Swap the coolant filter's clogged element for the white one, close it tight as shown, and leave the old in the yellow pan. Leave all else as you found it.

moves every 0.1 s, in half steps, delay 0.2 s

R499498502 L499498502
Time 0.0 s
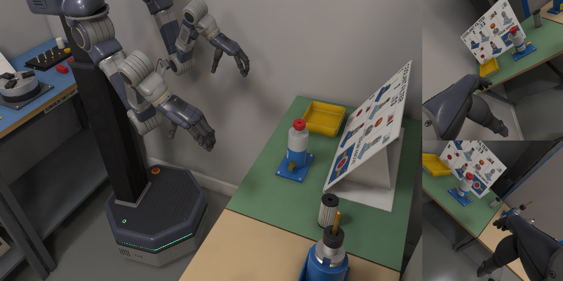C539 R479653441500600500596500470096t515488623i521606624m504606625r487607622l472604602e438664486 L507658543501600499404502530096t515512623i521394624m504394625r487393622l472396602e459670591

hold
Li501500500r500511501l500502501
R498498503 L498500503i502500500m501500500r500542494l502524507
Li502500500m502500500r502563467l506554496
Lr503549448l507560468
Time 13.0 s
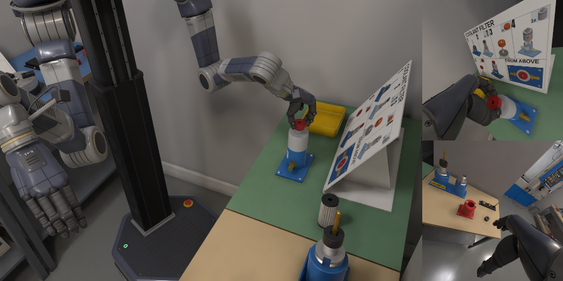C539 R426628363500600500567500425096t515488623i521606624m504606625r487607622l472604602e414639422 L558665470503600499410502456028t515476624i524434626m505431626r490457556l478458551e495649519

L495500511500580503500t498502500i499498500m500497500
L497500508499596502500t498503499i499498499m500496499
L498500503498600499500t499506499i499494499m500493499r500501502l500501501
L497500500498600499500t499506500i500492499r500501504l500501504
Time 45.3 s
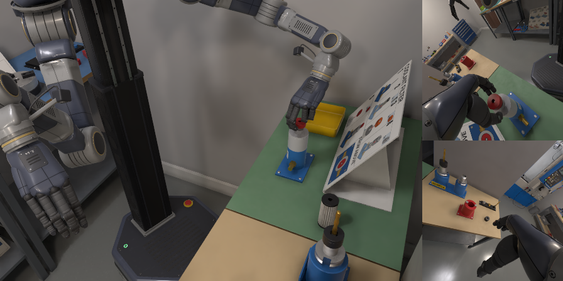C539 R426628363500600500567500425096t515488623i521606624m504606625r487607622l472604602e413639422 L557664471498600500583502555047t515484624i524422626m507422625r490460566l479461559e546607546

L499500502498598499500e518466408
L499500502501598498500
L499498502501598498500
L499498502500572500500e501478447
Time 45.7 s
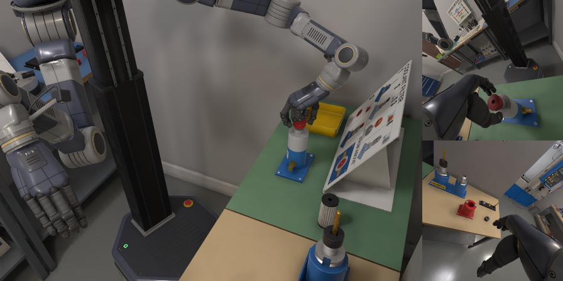C539 R426628363500600500567500425096t515488623i521606624m504606625r487607622l472604602e413639422 L558664471498600500598502483047t515484624i524422626m507422625r490460566l479461559e550600527

L499498502500530500500
L499498504501506498500
hold
L499500502
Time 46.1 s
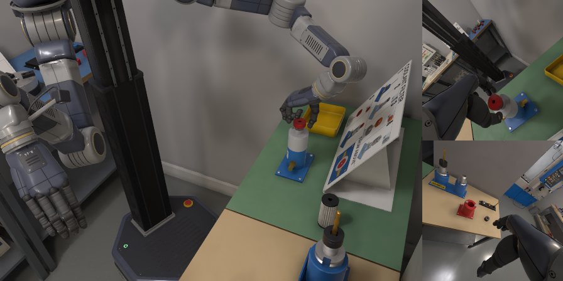C539 R426628363500600500567500425096t515488623i521606624m504606625r487607622l472604602e413639422 L558664471499600501583502444047t515484624i524422626m507422625r490460566l479461559e551597521

hold
Lt500495500i500506499m500505500
L497500500500496500500t500488500i500513499m500512500
L499500502500484500500t500488500i500513500m500512500
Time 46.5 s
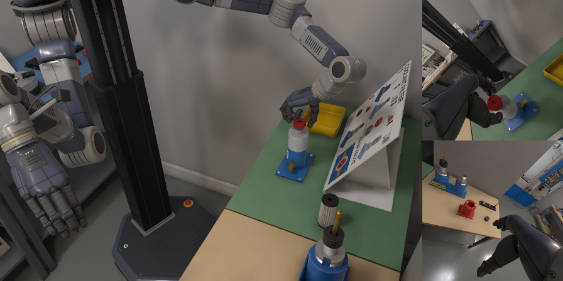C539 R426628363500600500567500425096t515488623i521606624m504606625r487607622l472604602e413639422 L558664471499600502583502444047t515484624i524422626m507423625r490460566l479461559e551597520

L499500504500450500500t500496500i500504500m500501500
L499500504498416499500t501493498i499501499m499502498r500500499l500500499e500522556
L499500502498404499500t503484496i499504498m499506497r500500497l500500497
L499498502500402500500t504480494i499508497m499510496
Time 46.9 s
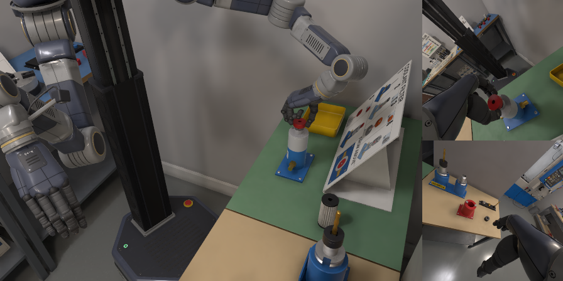C539 R426628363500600500567500425096t515488623i521606624m504606625r487607622l472604602e413639422 L558664471499600502595502468032t514478625i524431626m507429626r490460566l479461559e551600527

L499498502499402502500i499508498r500500497l501500497e481532587
L497498500498402499500t502480494i499511497m500513496r500500497
L497496500500402500500t502481495r500500497l501499498e465528591
L500498500500402500500i498511498r500500497l500499498
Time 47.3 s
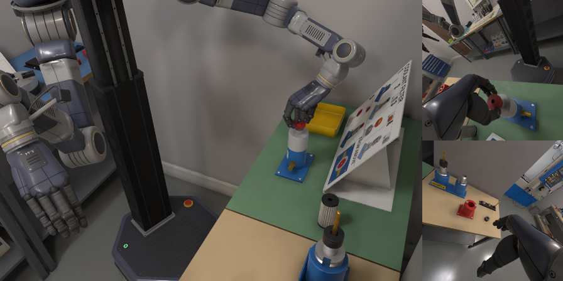C539 R426628363500600500567500425096t515488623i521606624m504606625r487607622l472604602e413639422 L557664471498600500591502542030t515475624i524431625m506429625r490460562l479461556e546607547

L500498503500402500500r500500497l500500498e454524580
L500498503498402499500r500499497l500500498
L500500503500404500500
L499500502500410500500e458524539
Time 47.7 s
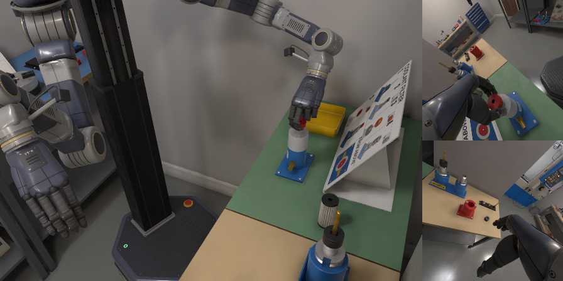C539 R426628363500600500567500425096t515488623i521606624m504606625r487607622l472604602e413639422 L557664471498600499546501589030t516475624i524431625m507430625r490460559l479460553e538611561

L499500502501414498500t500480494r499499499l500499499e454544517
L500500503501414498500
L500500503500410500500
L500500503500404500500m499511496r500498499l500499499
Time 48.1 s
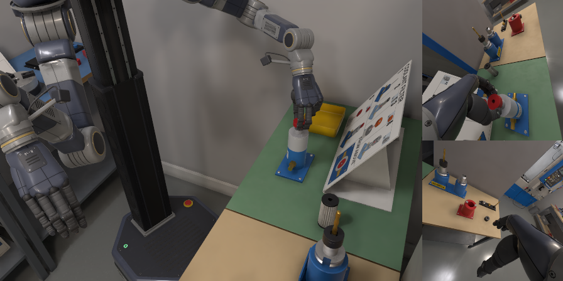C539 R426628363500600500567500425096t515488623i521606624m504606625r487607622l472604602e413639422 L557664471499600498470501595030t515476624i524431625m507430625r490459557l479459552e525621569

L500498503503402500500
L500498503503400500500
L502498504501400498500
L501498506501402498500e508524408
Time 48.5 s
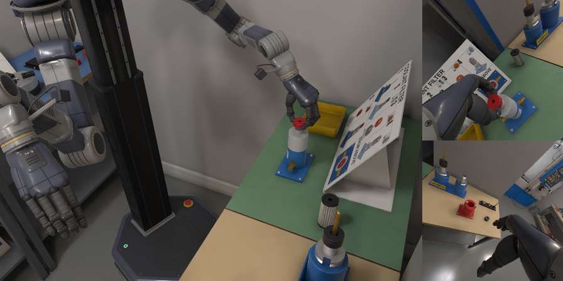C539 R426628363500600500567500425096t515488623i521606624m504606625r487607622l472604602e413639422 L557664470500600498414501551030t515476624i523431625m506430625r490457556l478458551e517636557

L501498506503402500500
L499500504503402500500e526498404
L498496503501428498500
L498492503500468500500
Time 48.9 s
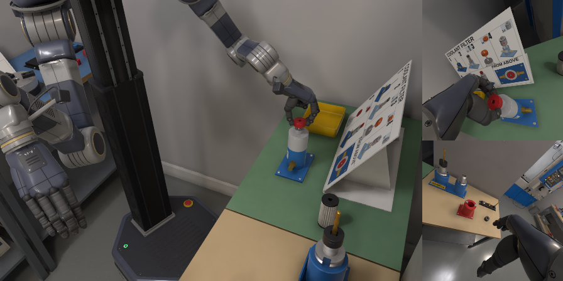C539 R426628363500600500567500425096t515488623i521606624m504606625r487607622l472604602e413639422 L558664470501600499403501478030t516476624i523432625m506430625r490457556l478458551e520639536

L499492504
hold
hold
hold
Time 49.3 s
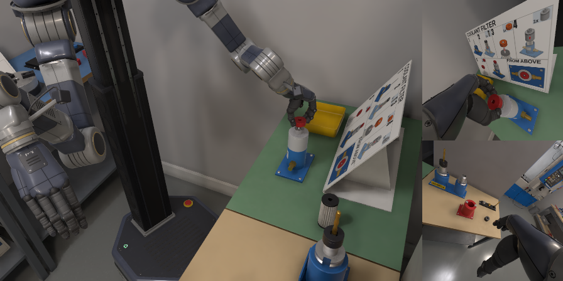C539 R426628363500600500567500425096t515488623i521606624m504606625r487607622l472604602e413639422 L558663470502600499411501455030t516476624i523432625m506430625r490457556l478458551e522639532

L499496502
L498482499500506500500t499480495m500511497
L500474490500514500500
L502490460500516500500
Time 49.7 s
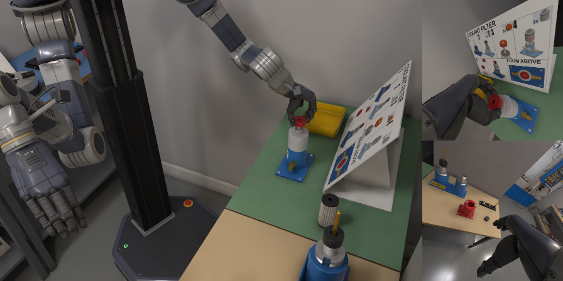C539 R426628363500600500567500425096t515488623i521606624m504606625r487607622l472604602e413639422 L558662470501600500410501456030t515476624i523432625m506430625r490457556l478458551e522638532

L502516428500516500500
L500538417500516500500
L497552417500516500500t503479494e510486451
L495564423498514499500e505490455
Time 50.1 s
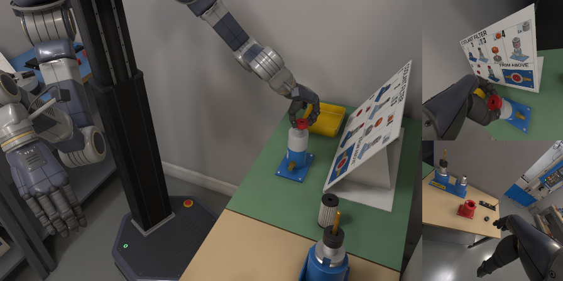C539 R426628363500600500567500425096t515488623i521606624m504606625r487607622l472604602e413639422 L558663459501600500406501467030t513476624i523432625m506430625r490457556l478458551e526635524

L494572432498514499500e496494458
L495580441498516499500e489498463
L498586447498516499500e488498465
L499594456497516500500e486500468
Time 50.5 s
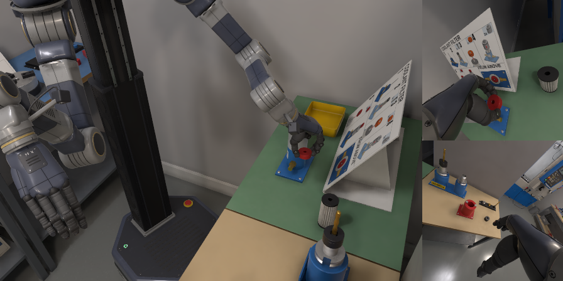C539 R426628363500600500567500425096t515488623i521606624m504606625r487607622l472604602e413639422 L558678442501600501403501478030t514476624i523432625m506430625r490457556l478458551e525634514

L501596467497516500500e485502472
L500582483498512499500e487504481
L496558495498508499500e488504489
L496530502
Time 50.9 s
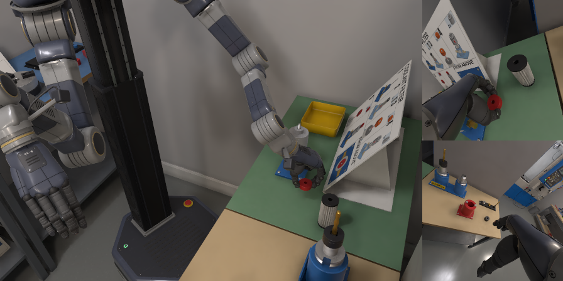C539 R426628363500600500567500425096t515488623i521606624m504606625r487607622l472604602e413639422 L558698433501600500401501489030t514476624i523432625m506430625r490457556l478458551e522634508

L498508503498502499500
hold
hold
L500500503500502500500t502484496i499507498m500508497
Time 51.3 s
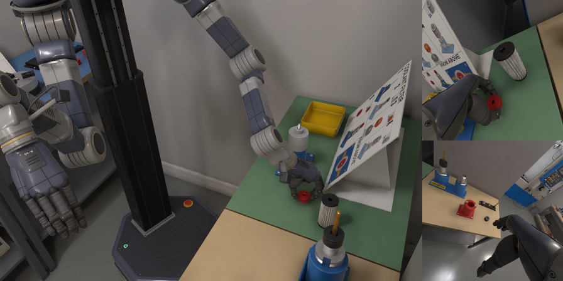C539 R426628363500600500567500425096t515488623i521606624m504606625r487607622l472604602e413639422 L557704432502600500400502492030t514476624i523432625m506430625r490457556l478458551e521634507

Lt501495499i500502499m500503499
L498500503499502502500t500501500i500499500m500499500
L498496503499506502500t500502500i500498500m500498500
L498480503500514500500t500503500i500497500m500497500
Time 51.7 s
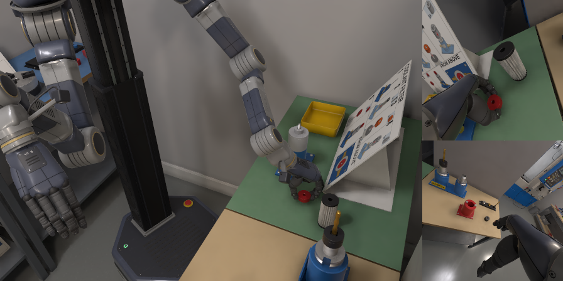C539 R426628363500600500567500425096t515488623i521606624m504606625r487607622l472604602e413639422 L558704432502600500400502493031t514477624i523432625m506430625r490457556l478458551e521634508

L501456506500520500500t500504500i500496500m500496500
L500426514500524500500t500511500i500488500m500489500r500502504l500502504
L499404529500524500500t501517500i500481500m500482500r500501504l500501503e520500558
L500406552500524500500t501521500i500479500m500479500r500502507l501502505e515502572
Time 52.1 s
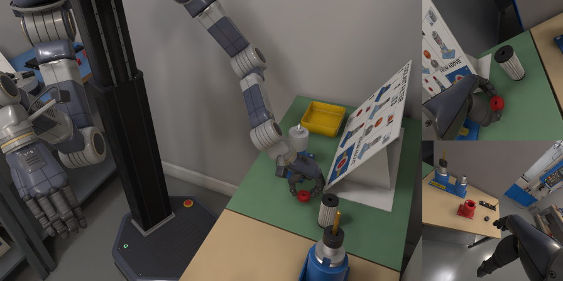C539 R426628363500600500567500425096t515488623i521606624m504606625r487607622l472604602e413639422 L557697433501600499400501505040t514481624i523427625m506425625r490457556l478458551e523636515

L504418571500524500500i500485500l501501503e503506586
L502430584500524500500r500500503e490510591
L500438593502526501500r500500502l500500502e480510594
L500450598502526501500r500500502e469508596
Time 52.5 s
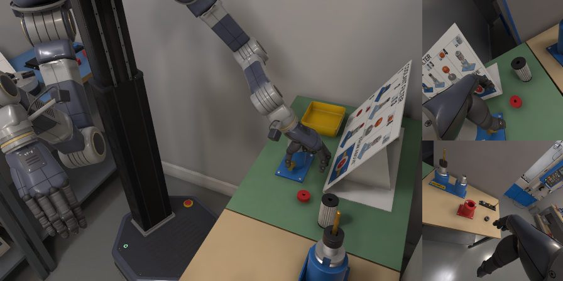C539 R426628363500600500567500425096t515488623i521606624m504606625r487607622l472604602e413639422 L558677445502600498403502524085t515503624i524403626m506403626r490460563l479461556e524637534

L501464596502524501500l500500502e464502592
L499486578502518501500r500500501l500500502e465500573
L499504553502514501500r500500501
L500508527
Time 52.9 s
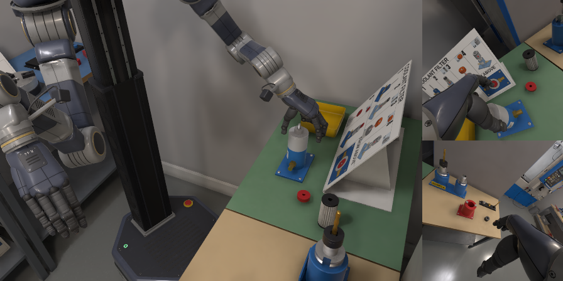C539 R426628363500600500567500425096t515488623i521606624m504606625r487607622l472604602e413639422 L558668466502600499409502541087t515504624i524402625m506402626r490460565l478461558e515638554

L500502510
L499500502500500500500l501500500
hold
L499504502t500496500i500504500m500504500
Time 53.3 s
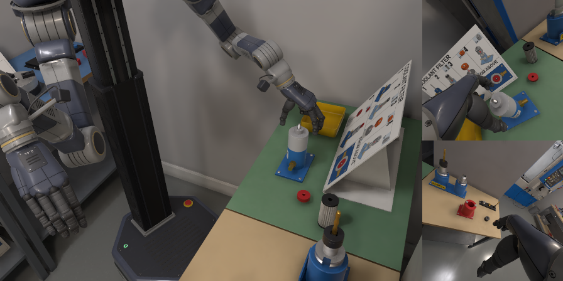C539 R426628363500600500567500425096t515488623i521606624m504606625r487607622l472604602e413639422 L558669471501600499411501545087t515504624i524402625m506402626r490460566l478461559e513638557

L499526502t500488500i500512500m500511500
L500548503t500488500i500511500m500511500
L499536502t500489500i500511500m500512500
L499510502500498500500t500489500i500511500m500512500
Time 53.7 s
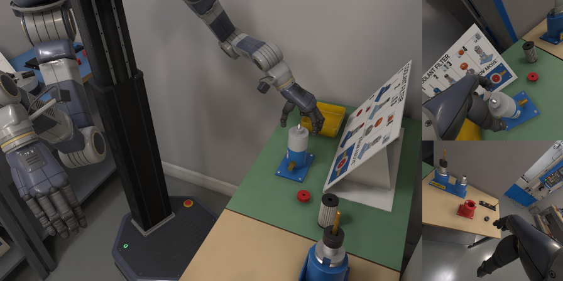C539 R426628363500600500567500425096t515488623i521606624m504606625r487607622l472604602e413639422 L558672471501600499411502545076t515499625i524408626m506407626r490460566l479461559e512639557

L499500502500496500500t500489500i500511500m500511500
L499500502500496500500t500502500i500500499m500502500
L499500502500496500500t501489499i499504499m500504498r500500499l500500499
Lt502476497i499510499m500510497r500500497l500500497
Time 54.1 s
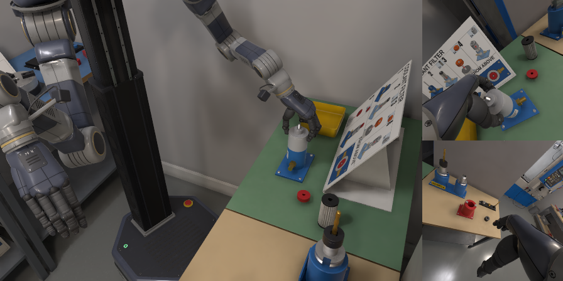C539 R426628363500600500567500425096t515488623i521606624m504606625r487607622l472604602e413639422 L558676471501600499410501544054t515490625i524420626m506421626r490460566l479461559e510640557

L498498503498498499500t503467493i499515498m500514496
L496494502498496499500i499515498r500500497l501500497
L497476500500498500500t502467492i498518497m499517495r500500497
L499454502t502468493r500500497l501499498
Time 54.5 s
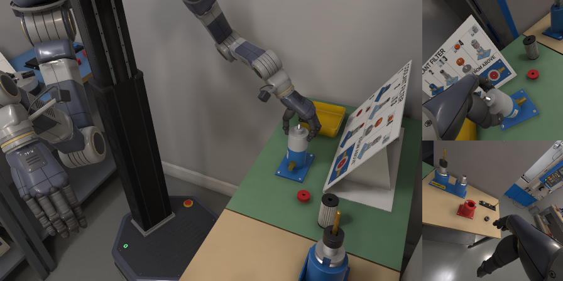C539 R426628363500600500567500425096t515488623i521606624m504606625r487607622l472604602e413639422 L558676471501600499409502542052t515487624i524420625m506421625r490460564l479461557e509640557

L498436503r500500497l500500498e534484497
L499424504500502500500e542478496
L499420502m500516496r500499497l500500498e544476489
L497426498e546476483
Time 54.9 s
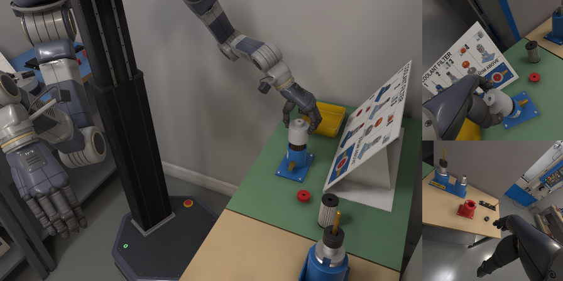C539 R426628363500600500567500425096t515488623i521606624m504606625r487607622l472604602e413639422 L558665471501600499409502542051t515487625i523420625m505422625r490460560l479460554e515638556

L488442489500502500500
L477464481r499499498l500499499
L459498464
L445530449
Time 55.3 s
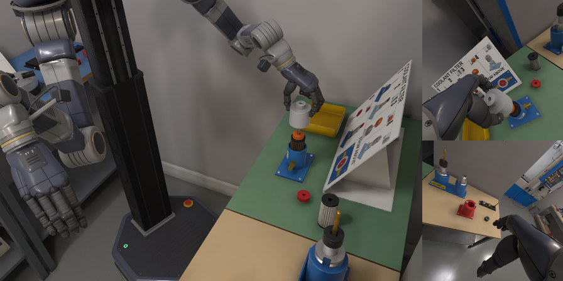C539 R426628363500600500567500425096t515488623i521606624m504606625r487607622l472604602e413639422 L557652470501600499410501543051t515487625i523420625m505422625r490459558l479460552e522634553

L442554447500502500500t501468492m501516496r500498499l500499499e489518463
L445566449e485518470
L450572453e479520471
L456576454500502500500e478518472
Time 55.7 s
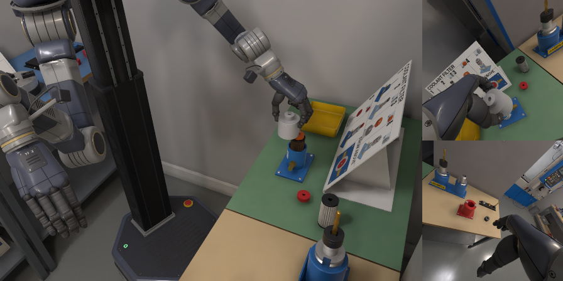C539 R426628363500600500567500425096t515488623i521606624m504606625r487607622l472604602e413639422 L546658460501600499410501543051t515487625i523420625m506422625r490458556l478459551e522637545

L463578462e478516479
L467580470e477516484
L476586478498502499500e478516489
L483588486e479514495
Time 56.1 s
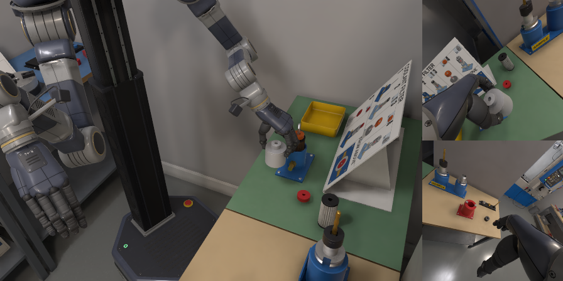C539 R426628363500600500567500425096t515488623i521606624m504606625r487607622l472604602e413639422 L536677448501600499410501544051t514487624i524420625m506421625r490457556l478458551e516642538

L489574495e482510497
L492552501e487506501
L495524504
L499506504
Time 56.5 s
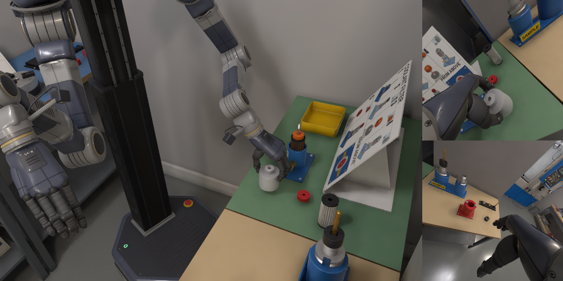C539 R426628363500600500567500425096t515488623i521606624m504606625r487607622l472604602e413639422 L533694445501600499411502545051t514487624i524420625m506421625r490457556l478458551e513644537

L500498503
Lt503468493
L499498502t502475496i499513498m500513497
Lt501492499i500505499m500504499
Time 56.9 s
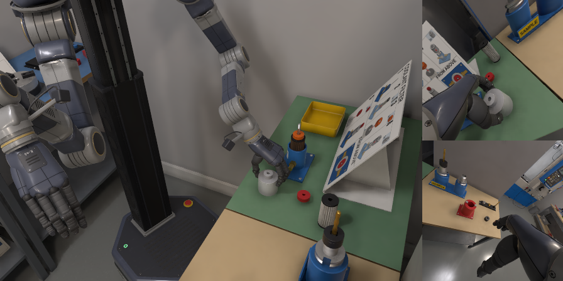C539 R426628363500600500567500425096t515488623i521606624m504606625r487607622l472604602e413639422 L532697445501600499411502545051t515487624i524420625m506421625r490457556l478458551e512644538

L500498503499498502500t500501500i500499500m500499500
L500498503499496502500t500502500i500498500m500498500
L499494502t500502500i499496500m500497500
L500472500t500503500i500496500m500496500
L503448502t500509500i500490500m500490500r500502504l500501504
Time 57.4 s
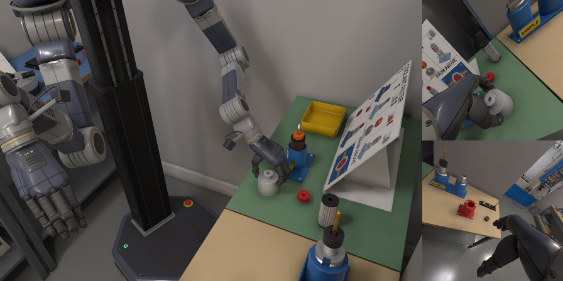C539 R426628363500600500567500425096t515488623i521606624m504606625r487607622l472604602e413639422 L532697445501600498410501544055t515490624i524419625m506420625r490457556l478458551e511644537

L512438511t500507500i500493500r500501503l500501503
L524436524r500502506l501502505e521488515
L538442539500502500500r500501504l500500503e523484531
L548448551t501500500r500500504l500500503
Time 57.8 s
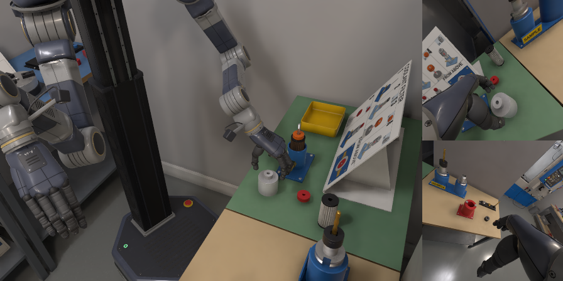C539 R426628363500600500567500425096t515488623i521606624m504606625r487607622l472604602e413639422 L534688446501600498410501544072t515497624i524410625m506411625r490458559l478459553e513644538

L555454558r500500502l500500502
L557460562t500499500r500500502
L555468561500502500500r500500502l501500501e510478551
L552478558r500500502l501500501e510476549
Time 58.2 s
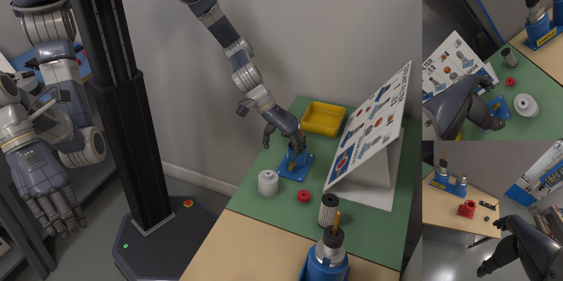C539 R426628363500600500567500425096t515488623i521606624m504606625r487607622l472604602e413639422 L545675458501600498410502544074t515498624i524409625m506409625r490459564l478460558e516639550

L543490547r500501501
L531500532r500501501l500501501
L516504516
L504502505
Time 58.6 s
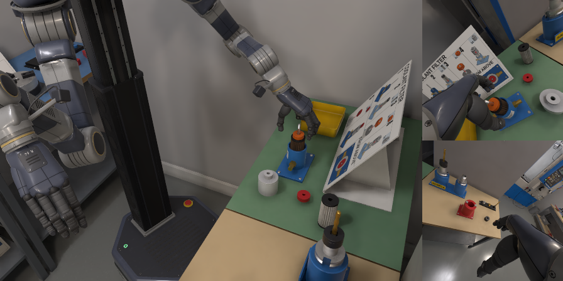C539 R426628363500600500567500425096t515488623i521606624m504606625r487607622l472604602e413639422 L556671469501600498411501545073t515497624i524409625m506409625r490459566l479460559e516636559

hold
hold
L498512503t500496500i500505500m500504500
L498524506t500488500i500513500m500512500
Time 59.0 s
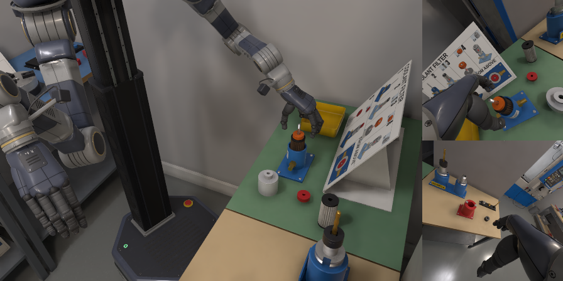C539 R426628363500600500567500425096t515488623i521606624m504606625r487607622l472604602e413639422 L557672470501600498411501545073t515497624i524409625m506409625r490460566l478461559e516636559

L499518504t500488500i500513500m500512500
L499504502501498498500t500489500i500512500m500512500
Lt500490500i500512500m500512500
L497498500500496500500t500491500i500512500m500512500
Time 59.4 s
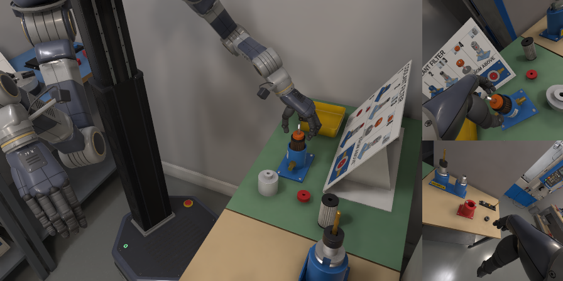C539 R426628363500600500567500425096t515488623i521606624m504606625r487607622l472604602e413639422 L558675471501600498411501545050t515486624i524422625m506421625r490460566l478461559e514637559

Lt500490500i500511500m500512500
L499500502500498500500t500490500i499500500m500506500
L498500503500496500500t500500499i499502499m500501499
L498496503t501494498i499505498m500503498r500500498l501500499
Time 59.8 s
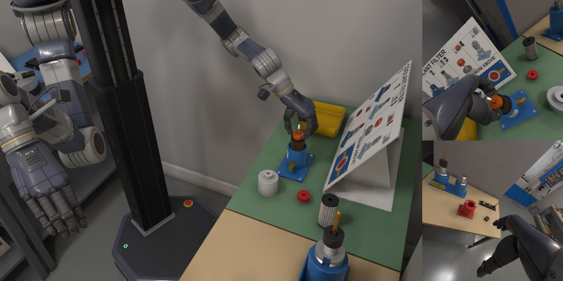C539 R426628363500600500567500425096t515488623i521606624m504606625r487607622l472604602e413639422 L558675471501600499410502543028t515476625i525433626m507434626r490460566l478461559e514637559

L499474502t501489496i499510497m499507496r500500497l501500497
L497450500t501486496i499511497m499509496r500500497
L499438502500502500500t501485496r500500497l501500497e531482495
L502440504i498511498m500508498r500500497e532478496
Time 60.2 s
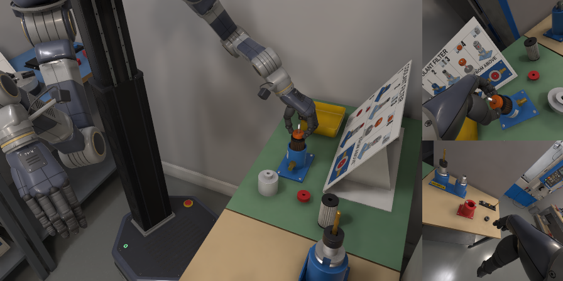C539 R426628363500600500567500425096t515488623i521606624m504606625r487607622l472604602e413639422 L558671471501600499409502541026t515475624i524433625m506434625r490460564l479461557e516637558

L507460517500502500500r500500497l501499498
L515486538r500500497l500500498
L526520557500502500500
L534550570i499510497r500499497l500500498e452498557
